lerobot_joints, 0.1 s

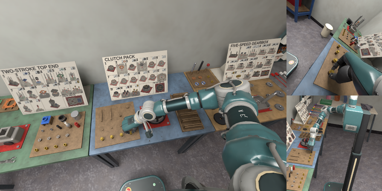R joints 66 39 -110 103 75 -27 -24, 389 7 842, 1 0 -100, 3 100 0, 1, tips 15 35 126, 16 58 126, 6 43 74, -10 41 66, -21 39 59. Torso joints 815. Base. Head -11 53. Camera 126 -17 1528, 59 -11 -80, -19 -98 0
{"j1.pos": 65.6, "j2.pos": 38.6, "j3.pos": -109.8, "j4.pos": 103.4, "j5.pos": 75.1, "j6.pos": -27.0, "j7.pos": -23.8, "grip.pos": 1, "thumb_x.pos": 14.9, "thumb_y.pos": 34.6, "thumb_z.pos": 125.6, "index_x.pos": 15.8, "index_y.pos": 58.4, "index_z.pos": 126.5, "middle_x.pos": 5.9, "middle_y.pos": 43.3, "middle_z.pos": 73.8, "ring_x.pos": -10.2, "ring_y.pos": 40.6, "ring_z.pos": 65.7, "little_x.pos": -21.4, "little_y.pos": 39.4, "little_z.pos": 59.2, "t1.pos": 815.2, "forward.pos": 0.0, "left.pos": 0.0, "turn_left.pos": 0.0, "pan.pos": -11.0, "tilt.pos": 53.0}

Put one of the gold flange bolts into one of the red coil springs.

{"j1.pos": 65.6, "j2.pos": 38.5, "j3.pos": -109.8, "j4.pos": 103.3, "j5.pos": 75.1, "j6.pos": -27.0, "j7.pos": -23.8, "grip.pos": 0, "thumb_x.pos": 15.9, "thumb_y.pos": 42.0, "thumb_z.pos": 122.4, "index_x.pos": 16.9, "index_y.pos": 49.2, "index_z.pos": 123.5, "middle_x.pos": 5.9, "middle_y.pos": 43.3, "middle_z.pos": 70.8, "ring_x.pos": -10.2, "ring_y.pos": 40.6, "ring_z.pos": 62.7, "little_x.pos": -21.4, "little_y.pos": 39.4, "little_z.pos": 57.2, "t1.pos": 815.2, "forward.pos": 0.0, "left.pos": 0.0, "turn_left.pos": 0.0, "pan.pos": -11.1, "tilt.pos": 52.9}
